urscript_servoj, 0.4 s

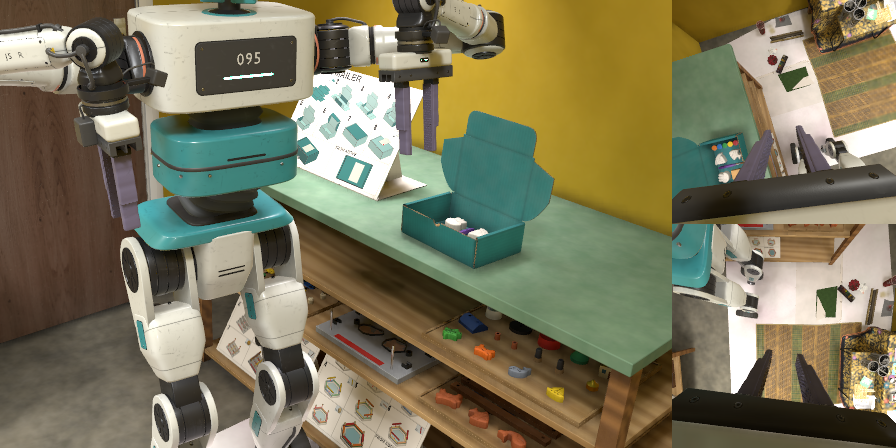R joints 121 76 -104 123 109 -96 -42, 345 -308 260, 0 9 -100, 100 1 0, 43. L joints 102 55 -73 124 101 -104 70, 384 218 307, 17 0 -98, 0 -100 0, 44. Torso joints 375. Base. Camera 1406 -628 722, -76 51 -40, 54 84 4
servoj([2.1111, 1.3219, -1.8133, 2.1541, 1.8972, -1.6683, -0.7311]) # right
rq_move(168) # right
servoj([1.7720, 0.9626, -1.2761, 2.1594, 1.7634, -1.8214, 1.2205]) # left
rq_move(167) # left
set_torso([0.375])
set_base([0.000, 0.000, 0.0000])

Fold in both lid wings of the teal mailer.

servoj([2.1072, 1.3135, -1.8145, 2.1489, 1.8968, -1.6656, -0.7294]) # right
servoj([1.7693, 0.9633, -1.2770, 2.1550, 1.7604, -1.8200, 1.2154]) # left
set_base([0.036, 0.000, 0.0016])
